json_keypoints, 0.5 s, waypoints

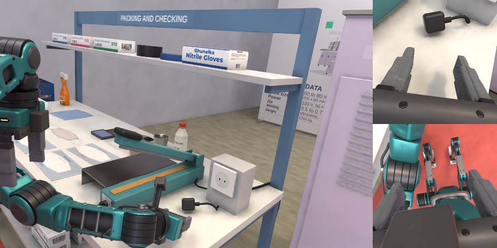R 346 26 228, 0 0 -100, 0 -100 0, 94. L 656 158 43, 37 81 -45, 91 -42 -1, 57. Camera 622 -464 482, 6 96 -27, 99 -3 10
{"right": {"points": [345.5, 25.8, 347.9, 345.5, 83.0, 228.0, 345.6, -31.0, 227.8]}, "left": {"points": [611.6, 60.4, 96.9, 691.5, 141.6, 42.7, 621.2, 174.3, 43.5]}}

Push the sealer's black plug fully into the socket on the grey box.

{"right": {"points": [345.6, 25.8, 347.9, 345.6, 83.0, 228.0, 345.7, -31.0, 227.8]}, "left": {"points": [626.1, 107.5, 73.7, 714.5, 198.6, 46.3, 621.8, 234.6, 47.2]}}
